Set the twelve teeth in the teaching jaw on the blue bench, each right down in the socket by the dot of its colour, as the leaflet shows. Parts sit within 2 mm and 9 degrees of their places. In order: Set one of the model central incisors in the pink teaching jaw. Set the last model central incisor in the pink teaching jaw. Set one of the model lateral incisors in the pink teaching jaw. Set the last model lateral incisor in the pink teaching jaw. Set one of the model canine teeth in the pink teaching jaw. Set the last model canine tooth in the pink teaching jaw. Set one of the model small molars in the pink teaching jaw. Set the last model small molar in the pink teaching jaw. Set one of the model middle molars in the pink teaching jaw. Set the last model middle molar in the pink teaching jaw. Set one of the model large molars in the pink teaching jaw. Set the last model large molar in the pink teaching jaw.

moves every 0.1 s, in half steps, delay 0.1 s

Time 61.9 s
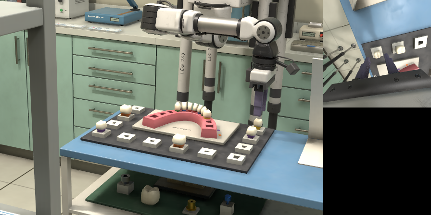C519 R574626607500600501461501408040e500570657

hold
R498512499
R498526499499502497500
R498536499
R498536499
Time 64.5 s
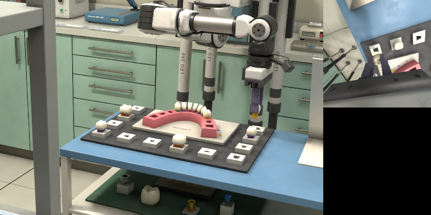C519 R570623607501600500453500412020e497570659

R400456522500576500500
R387478527500588500500
R382492527500596500500
R387498523502596501500
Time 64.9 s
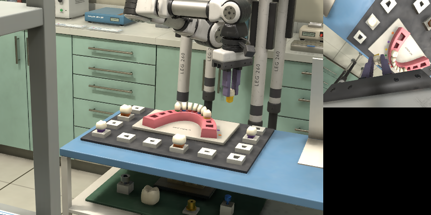C519 R550615612501600500414501449020e486562672

R395500520502596501500
R403502517502596501500e458510559
R411500514500598500500e464516551
R417502511500598500500e472504549
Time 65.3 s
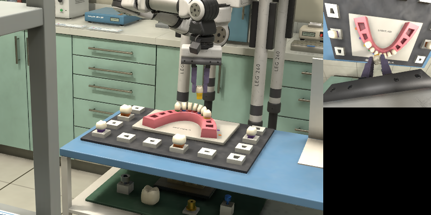C519 R530615616501600500401501514020e476560687

R425502508499594502500
R437508507499588502500e483500534
R451514505500574500500e483522521
R465518503500558500500e487522514
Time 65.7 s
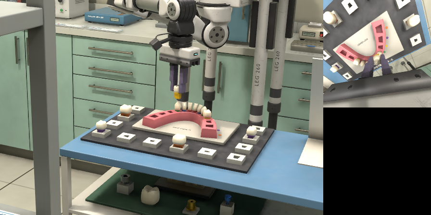C519 R515616618500600499429500571020e471560696

R481516502500536500500
R493512501500520500500
hold
hold
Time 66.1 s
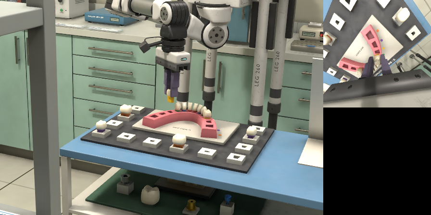C519 R512619618500600499448500585020e469563698

hold
R500508500
R500518500502498501500
R500528500
R500530500
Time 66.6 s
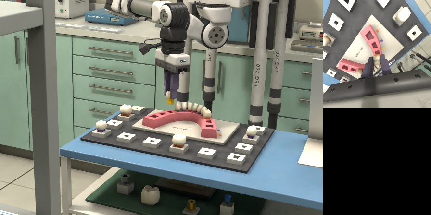C519 R512621618500600500447500585020e469564698

R500530500
R500526500
R500524500
R500522500
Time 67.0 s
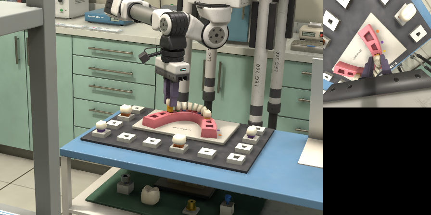C519 R512626618500600500447500585020e469566697

R500516500
R500510500
hold
R500502500
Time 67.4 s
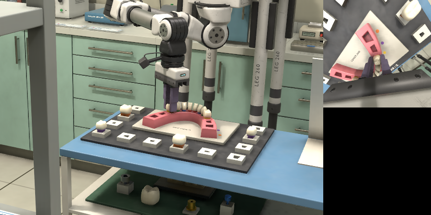C519 R512630618500600500447500585020e468568697

hold
hold
R500502500500500500515
R500502500500500500512
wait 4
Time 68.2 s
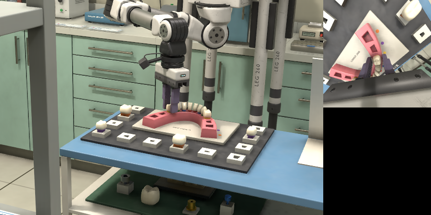C519 R512630618500600500447500585033e468568697

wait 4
R500490500
R499480497
R497470496
R491468496500496500512
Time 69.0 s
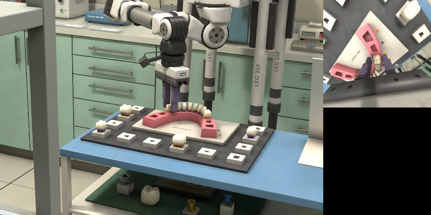C519 R512628618500600500447500585032e469567697

R475474488500490500500
R453486477500484500500
R430494461500474500500
R412498453500466500500
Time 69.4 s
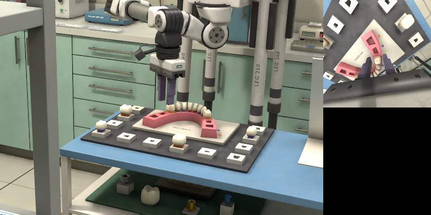C519 R507623615500600500442500582036e469566697

R401500447500462500500
R394502444500462500500
R393506441500460500500
R397508443500460500500
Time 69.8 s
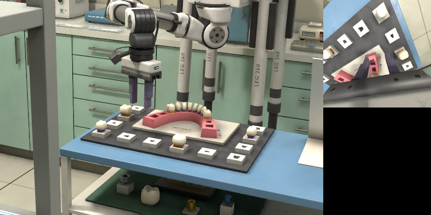C519 R488623605500600500424500565044e469570693

R407512450499464502500
R422514460497472501500
R445514471497480501500
R465510481499488502500
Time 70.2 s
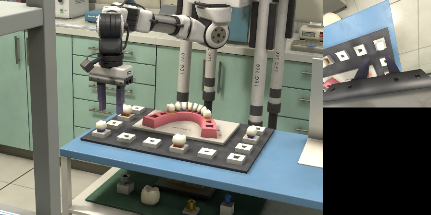C519 R467625594501600500409501543044e474575683

R485506490499494502500
hold
hold
hold
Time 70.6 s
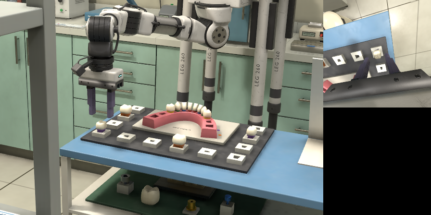C519 R464627592500600500408500539044e474575682

R499512497
R498526499
R498536499
R500536500
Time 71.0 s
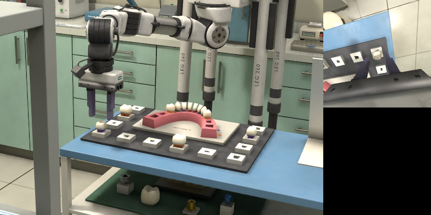C519 R464629592500600500408500539044e474577682

R500530500
R500522500
R500510500499500502500
R500504500
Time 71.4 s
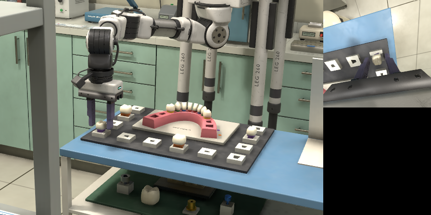C519 R464635592500600500408500539044e473579682

hold
R500500500500500500475
R500500500
hold
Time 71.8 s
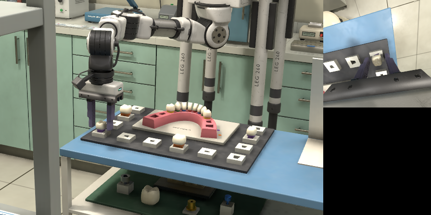C519 R464635592500600500408500539044e473580682

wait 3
R500500500500500500494
hold
hold
R500482500
R500462500500498500500
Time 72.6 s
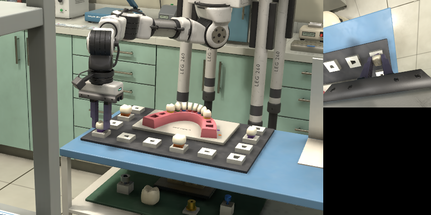C519 R464635592500600500408500539024e473580682

R506436501500490500500
R514424503500480500500
R530426503500462500500
R540444504502446501500
